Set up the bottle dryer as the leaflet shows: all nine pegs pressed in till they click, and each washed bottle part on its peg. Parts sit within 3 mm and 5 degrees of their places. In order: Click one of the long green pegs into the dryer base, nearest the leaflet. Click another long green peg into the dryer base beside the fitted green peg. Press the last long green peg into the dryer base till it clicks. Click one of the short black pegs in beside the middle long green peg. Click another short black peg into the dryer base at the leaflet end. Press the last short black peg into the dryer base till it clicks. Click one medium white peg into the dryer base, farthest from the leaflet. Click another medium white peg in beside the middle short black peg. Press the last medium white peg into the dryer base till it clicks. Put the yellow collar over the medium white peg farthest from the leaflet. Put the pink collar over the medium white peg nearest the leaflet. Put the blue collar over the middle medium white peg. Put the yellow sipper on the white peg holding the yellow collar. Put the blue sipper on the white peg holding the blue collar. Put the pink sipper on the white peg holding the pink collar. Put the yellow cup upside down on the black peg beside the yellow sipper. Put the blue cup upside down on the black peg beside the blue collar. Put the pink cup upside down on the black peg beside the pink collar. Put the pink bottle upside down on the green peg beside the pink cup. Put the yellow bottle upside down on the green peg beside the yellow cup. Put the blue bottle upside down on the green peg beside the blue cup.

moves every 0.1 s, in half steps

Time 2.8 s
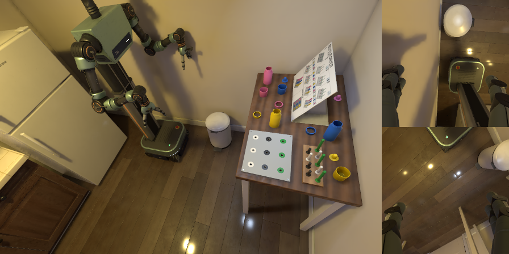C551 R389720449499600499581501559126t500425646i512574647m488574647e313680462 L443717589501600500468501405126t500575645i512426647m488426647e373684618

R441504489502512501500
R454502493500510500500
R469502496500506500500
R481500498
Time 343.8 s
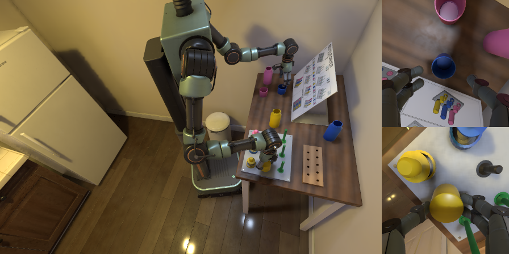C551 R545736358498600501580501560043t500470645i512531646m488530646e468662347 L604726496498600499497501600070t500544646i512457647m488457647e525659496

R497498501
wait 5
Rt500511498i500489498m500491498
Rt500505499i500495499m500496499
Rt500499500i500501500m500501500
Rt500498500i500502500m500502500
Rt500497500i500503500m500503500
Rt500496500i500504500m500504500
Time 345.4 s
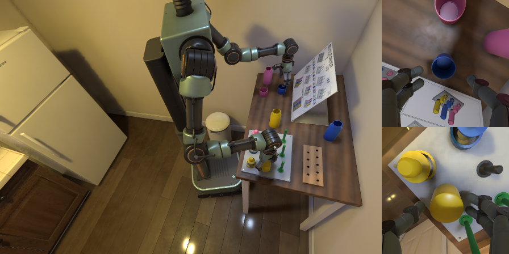C551 R545736358498600501580501560067t500457645i512542647m488541646e468662347 L604726496498600499497501600070t500544646i512457647m488457647e525659496

hold
hold
R497492501 L497502501
R497486501 L497508501
R497482501 L496514500
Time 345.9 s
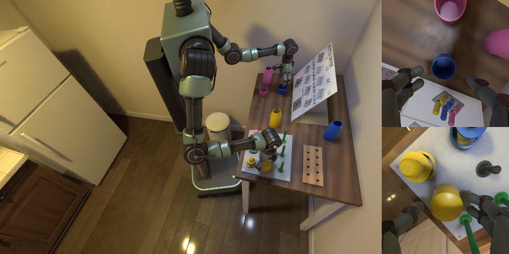C551 R545735358498600501580501560069t500456645i512543646m488543646e468661346 L604726496498600499497501600070t500544646i512457647m488457647e525659496

R499476502 L496518498501502498500
R499468502 L497524496
R497464501 L499528497
R498464499 L497530501
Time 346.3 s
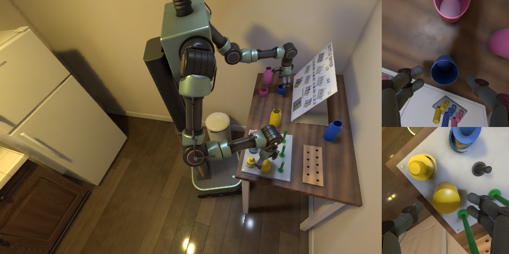C551 R545728359498600501580501560069t500456645i512543646m488543646e468659343 L604732495499600499498501600070t500544646i512457647m488457647e526658495

R498466499 L496530503
R497468501 L496526503
R497474501 L497520501
R497480501 L497514501
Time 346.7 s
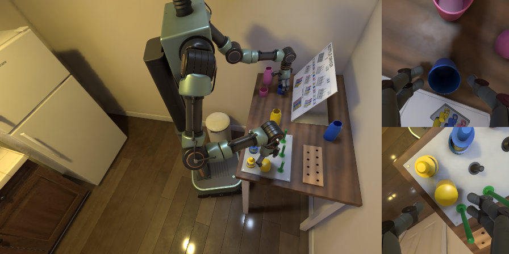C551 R545722358498600501580501560069t500456645i512543646m488543646e469657338 L604738495499600499498501600070t500544646i512457647m488457647e527657496

R497484501 L497510501
R497490501
hold
hold
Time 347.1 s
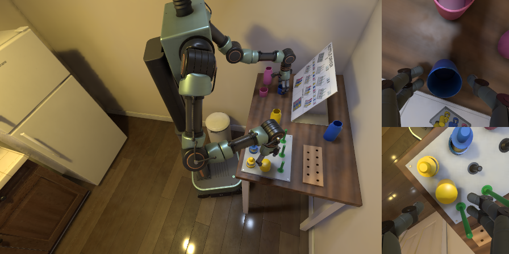C551 R545720358498600501580501560069t500456645i512543646m488543646e469656336 L604740495499600499498501600070t500544646i512457647m488457647e528657496

hold
Lt500495500i500505500m500505500
hold
Lt500495500i500505500m500505500
Lt500495500i500505500m500505500
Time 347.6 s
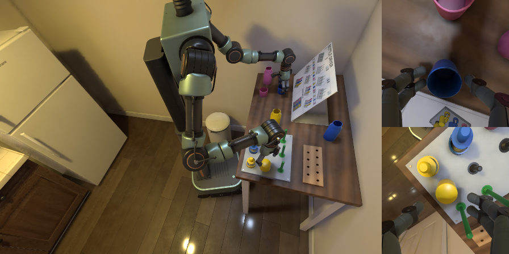C551 R545720358498600501580501560069t500456645i512543646m488543646e469656336 L604740495499600499498501600060t500539646i512462647m488462647e528657496

Lt500495500i500505500m500505500
Lt500495500i500505500m500505500
Lt500495500i500505500m500505500
Lt500495500i500505500m500505500
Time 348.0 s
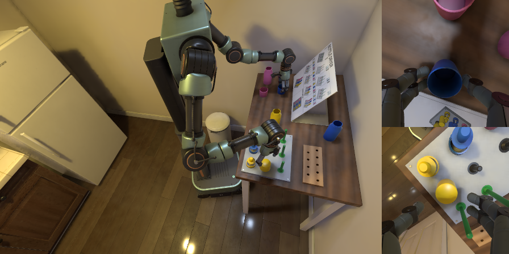C551 R545720358498600501580501560069t500456645i512543646m488543646e469656336 L604740495499600499498501600049t500534646i512467647m488467647e528657496

Lt500495500i500505500m500505500
Lt500500499i500505500m500500499
Lt500497499i500502499m500503499
Lt500491498i500505499m500507499
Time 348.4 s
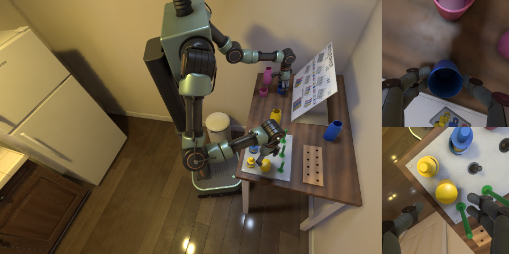C551 R545720358498600501580501560069t500456645i512543646m488543646e469656336 L604740495499600499498501600048t500533645i512470647m488468646e528657496

Lt500485497i500508498m500510498
Lt500485497i500509498m500511498
Li500510498
Lm500512498
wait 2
R499486502 L498486504
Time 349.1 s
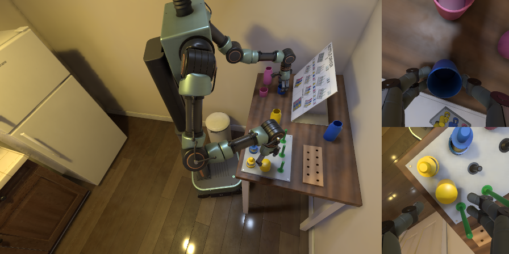C551 R545720358498600501580501560069t500456645i512543646m488543646e469656336 L604740495499600499498501600045t500531645i512470646m488468647e528657496

R498476504 L498472504
R499474515505502503500 L497456501
R499478529512506503500 L494446495497500501500
R500482542520510505500 L488446483489500499500
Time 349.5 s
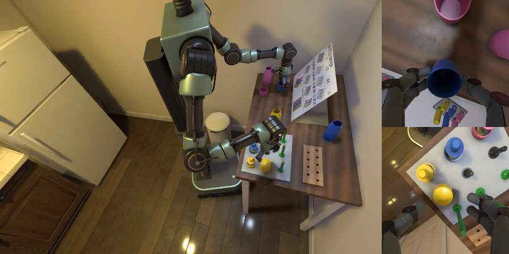C551 R545715361497600505581500559069t500456645i512543646m488543646e470655335 L604731495499600498498502600045t500531645i512470646m488468647e525659495

R501486554528514507500 L482456469480498499500
R503486562531514509500 L478470458471498499500
R505484563531514509500 L475484455467498500500
R506480565533514509500 L473488451464498500500
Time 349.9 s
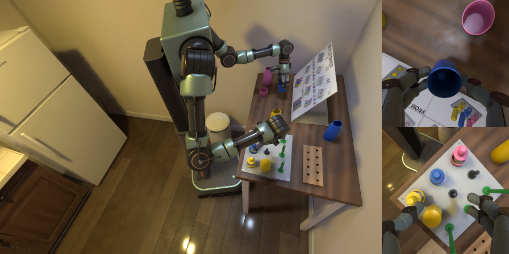C551 R547712376492595530588492548069t500456645i512543646m488543646e473657337 L599725484500597477497523597045t500531645i512470646m488468647e519662496

R508478566533512509500 L473484449462498500500
R511476565531512509500 L473480449463498498500
R512476563531514509500 L473476451463498498500
R512474563533512509500 L471472455463498498500
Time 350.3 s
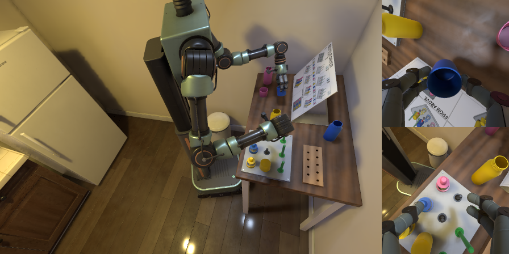C551 R549707389490586550592489538069t500456645i512543646m488543646e476660341 L594721474501589454496546589045t500531645i512470646m488468647e513665498

R511474561533512509500 L470468457463498498500
R511472561531512509500 L469466458463500498500
R513472560531510509500 L468462460463500498500
R515470556533508509500 L468460465463500498500
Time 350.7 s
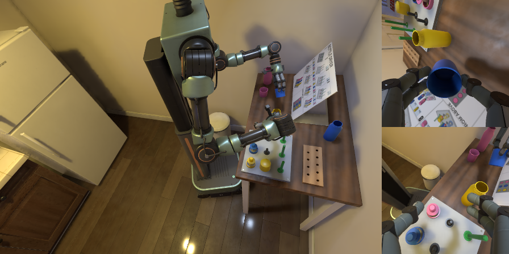C551 R552701402489571570595487527069t500456645i512543646m488543646e479664347 L588713463503573432496568573045t500531645i512470646m488468647e506668500

R518466555533510509500 L469458467463500498500
R519466553533510509500 L468454469463500498500
R518466551533508509500 L468452474463500498500
R516464550533508509500 L467448475463502498500
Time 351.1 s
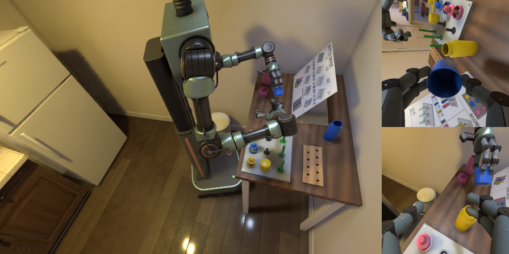C551 R557692415490547588598489517069t500456645i512543646m488543646e483667354 L580701455504550413497587550045t500531645i512470646m488468647e498670502

R517464548533508509500 L468448480463502498500
R518464544533506509500 L466448483463502498500
R519462543533506509500 L462448486463502498500
R517462537532506511500 L464448492463502498500
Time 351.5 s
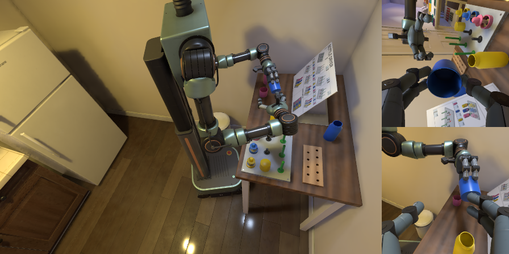C551 R562683425492524597599494510069t500456645i512543646m488543646e486669361 L573689451504525403499597525045t500531645i512470646m488468647e492671505

R517462535532506511500 L463446493463502498500
R516468528529504509500 L469452496468502498500
R514474522523502507500 L474460499474502499500
R510480516518502504500 L480468499480502499500
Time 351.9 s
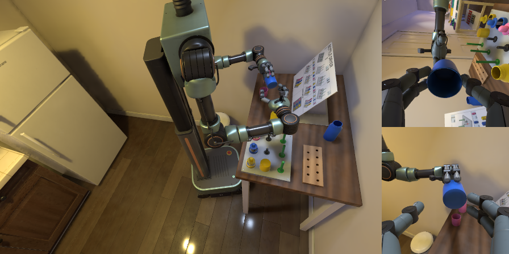C551 R565677430493505600600498507069t500456645i512543646m488543646e489670368 L568680451503505400500600505045t500531645i512470646m488468647e486671506

R507484512512502503500 L485476499487500500500
R502492505505502503500 L491488500494500499500
hold
L496498498
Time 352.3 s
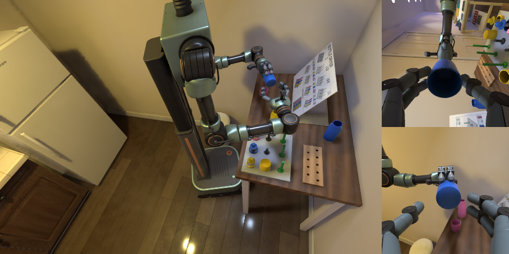C551 R567675431494499600600500506069t500456645i512543646m488543646e489671369 L566677451503499400501600499045t500531645i512470646m488468647e484671506

hold
hold
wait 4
R498500504
R500500509
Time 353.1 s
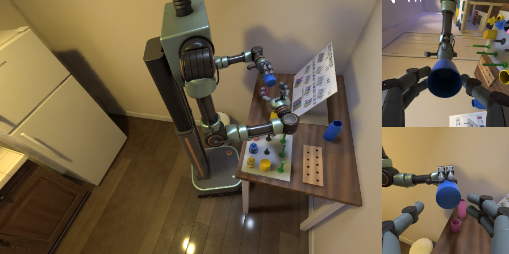C551 R567675431494499600600500506069t500456645i512543646m488543646e489671370 L566677450503499400501600499045t500531645i512470646m488468647e484671506

R501498516503502499500
R501498521
R501498525
R499498529
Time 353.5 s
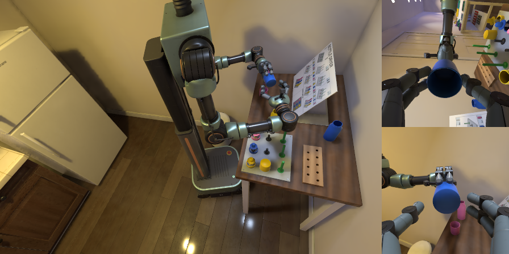C551 R567675436495498600600500505069t500456645i512543646m488543646e490671374 L566677450503499400501600499045t500531645i512470646m488468647e484671506

R498500528
R498500523
R497498516
R497498510
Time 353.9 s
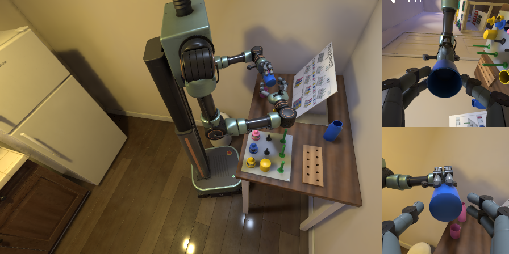C551 R567676441495498600600500505069t500456645i512543646m488543646e490672379 L566677450503499400501600499045t500531645i512470646m488468647e484671506

R497498505
hold
hold
Rt500504500i500496500m500496500
Rt500505500i500495500m500495500
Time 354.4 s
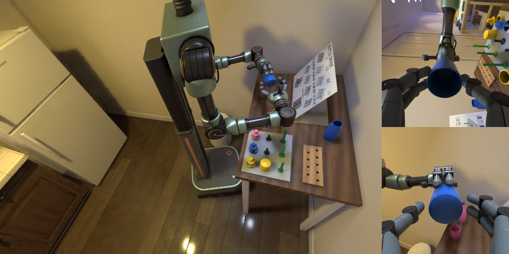C551 R567676442495498600600500505066t500458645i512541646m488541646e490672380 L566677450503499400501600499045t500531645i512470646m488468647e484671506

Rt500505500i500495500m500495500
Rt500505500i500495500m500495500
Rt500505500i500495500m500495500
Rt500505500i500495500m500495500
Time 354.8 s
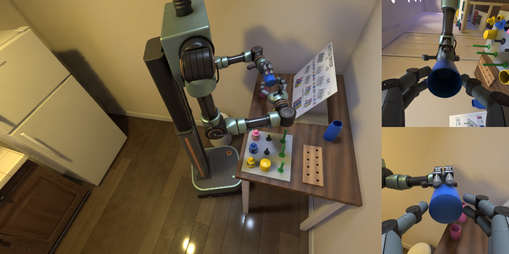C551 R567676442495498600600500505054t500464645i512536647m488535646e490672380 L566677450503499400501600499045t500531645i512470646m488468647e484671506

Rt500505500i500495500m500495500
Rt500505500i500495500m500495500
Rt500505500i500495500m500495500
Rt500501500i500495500m500495500
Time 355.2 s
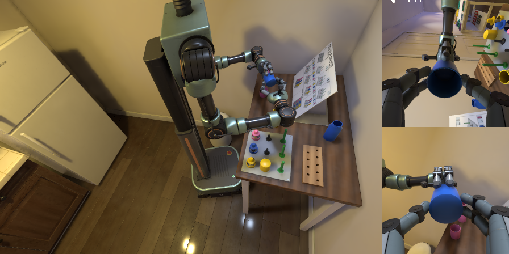C551 R567676442495498600600500505046t500468646i512531647m488531646e490672380 L566677450503499400501600499045t500531645i512470646m488468647e484671506

Rt500501500i500499500m500499500
Rt500507498i500496499m500497499
Rt500512497i500493498m500493498
Rt500515496i500490498m500491498
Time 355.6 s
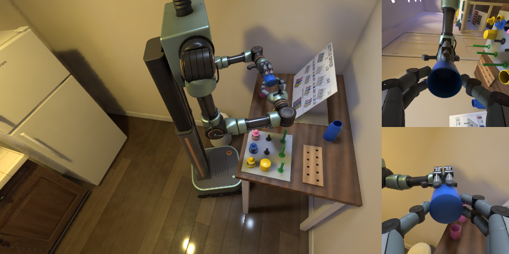C551 R567676442495498600600500505044t500469645i512531647m488530646e490672380 L566677450503499400501600499045t500531645i512470646m488468647e484671506

Rm500491498
Ri500489498m500490498
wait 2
Lt500493499i500505499m500506499
Lt500499500i500501500m500501500
Lt500501500i500498500m500498500
Lt500502500i500497500m500497500
Lt500503500i500496500m500496500
Lt500508500i500492500m500492500
Lt500510500i500490500m500491500
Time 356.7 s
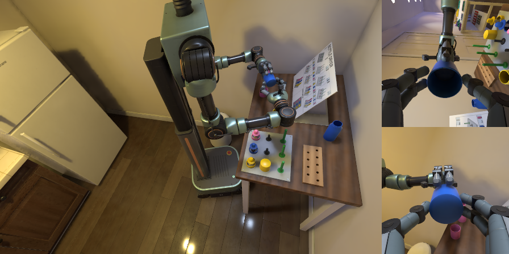C551 R567676442495498600600500505043t500470645i512530646m488530646e490672380 L566677450503499400501600499055t500536646i512465647m488463647e484671506

hold
Lm500497500
hold
hold
hold
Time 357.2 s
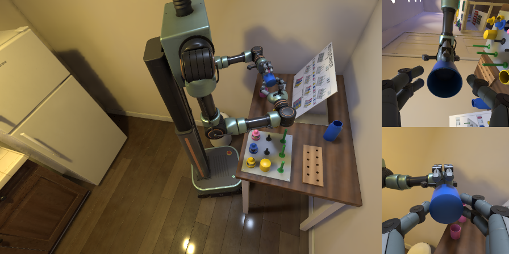C551 R567676442495498600600500505043t500470645i512530646m488530646e490672380 L566677450503499400501600499069t500544646i512457647m488457647e484671506

R497498488 L496498509
R497500474498500499500 L496500518
R493506472495498497500 L498510521504500500500
R492512476489498495500 L498520517512502499500
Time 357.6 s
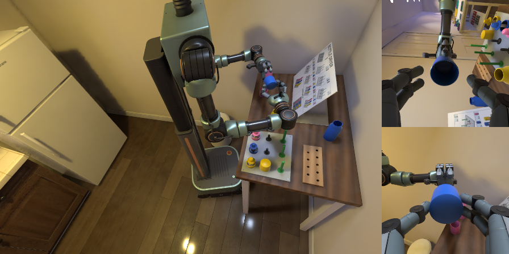C551 R567677437495501600600499505043t500470645i512530646m488530646e489671375 L566679454503501400501600501069t500544646i512457647m488457647e484671509

R488516483481496489500 L498530508521502497500
R483520485472494484500 L500536500529504496500
R480524486470492483500 L502538496532504498500
R481528484470492483500 L501540498532502498500
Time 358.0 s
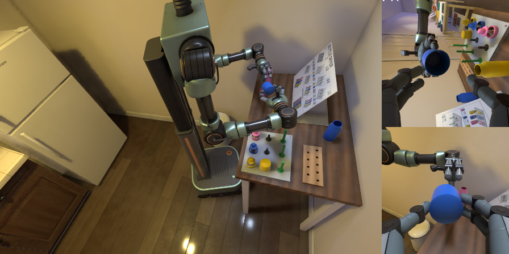C551 R564681434492519598599490510043t500470645i512530646m488530646e488671372 L566686454500519402503598519070t500544646i512457647m488457647e486671509

R483530481468492483500 L503542504533502496500
R482528478468492483500 L505542509535502497500
R483528476469492485500 L506542512534502499500
R486528473469492485500 L504542515534502499500
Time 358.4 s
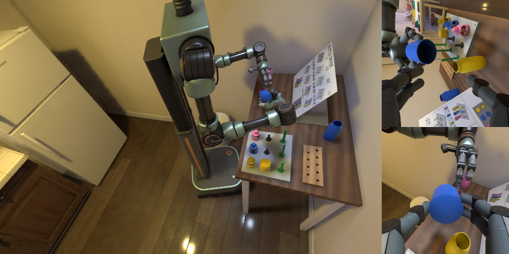C551 R560690429490545589596481520043t500470645i512530646m488530646e486671371 L567698457499545411505589545070t500544646i512457647m488457647e487671506

R486528469468490484500 L505540518534502499500
R488530465469490487500 L504536520534502499500
R489530463469492487500 L503532521532500498500
R489530459469492487500 L505532527534500499500
